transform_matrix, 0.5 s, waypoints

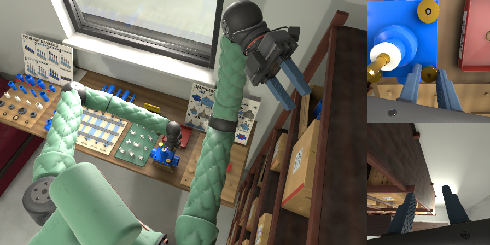R 423 -305 1091, -63 -76 -13, 4 -19 98, 40. L 662 107 113, 0 0 -100, 99 -14 0, 24. Base. Camera 46 -250 1482, 49 23 -84, 44 -90 1
right matrix: 0.774 0.037 -0.633 0.423 -0.615 -0.195 -0.764 -0.305 -0.151 0.980 -0.128 1.091; gripper: 0.040
left matrix: 0.142 0.990 0.003 0.662 0.990 -0.142 -0.001 0.107 -0.001 0.003 -1.000 0.113; gripper: 0.024
base: 0.000 0.000 0.000

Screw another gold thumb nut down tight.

right matrix: 0.774 0.036 -0.633 0.423 -0.615 -0.195 -0.764 -0.305 -0.151 0.980 -0.128 1.091
left matrix: 0.962 0.275 0.004 0.662 0.275 -0.962 -0.001 0.107 0.003 0.002 -1.000 0.113; gripper: 0.015
